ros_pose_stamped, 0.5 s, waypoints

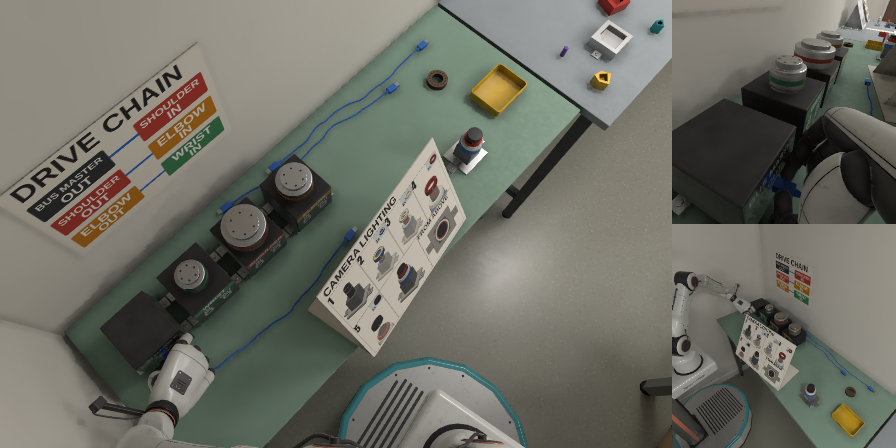R 711 175 32, 48 1 -88, 1 -100 -1, 3, tips 23 48 154, 26 81 157, 9 64 89, -14 61 79, -31 59 72. Base. Camera 325 50 1245, 20 -27 -94, -82 -57 -1
pose: {position: {x: 0.7115, y: 0.1746, z: 0.0325}, orientation: {x: -0.969, y: -0.002, z: -0.248, w: 0.005}}
gripper: {position: 0.0031}
thumb: {thumb_x: 0.0229, thumb_y: 0.0482, thumb_z: 0.1540}
index: {index_x: 0.0256, index_y: 0.0811, index_z: 0.1567}
middle: {middle_x: 0.0090, middle_y: 0.0640, middle_z: 0.0891}
ring: {ring_x: -0.0144, ring_y: 0.0615, ring_z: 0.0788}
little: {little_x: -0.0314, little_y: 0.0594, little_z: 0.0716}
base: {forward: 0.0000, left: 0.0000, turn_left: 0.000}

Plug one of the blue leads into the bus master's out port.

pose: {position: {x: 0.7095, y: 0.1773, z: 0.0322}, orientation: {x: -0.969, y: -0.005, z: -0.247, w: 0.007}}
gripper: {position: 0.0005}
thumb: {thumb_x: 0.0265, thumb_y: 0.0645, thumb_z: 0.1465}
index: {index_x: 0.0287, index_y: 0.0640, index_z: 0.1475}
middle: {middle_x: 0.0090, middle_y: 0.0640, middle_z: 0.0892}
ring: {ring_x: -0.0145, ring_y: 0.0609, ring_z: 0.0793}
little: {little_x: -0.0312, little_y: 0.0593, little_z: 0.0714}
base: {forward: 0.0005, left: -0.0001, turn_left: -0.001}
